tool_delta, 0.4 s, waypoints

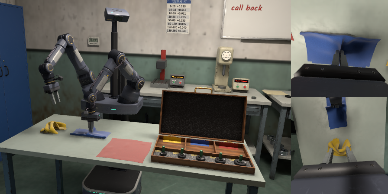R -574 435 1535, 25 97 -5, -19 0 -98, 40. L -339 609 1488, 0 100 0, -98 0 18, 3. Base. Camera 636, 1 24 97, 100 -3 0

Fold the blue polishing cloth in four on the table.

R500500500 L501500475500500500497 B500500500
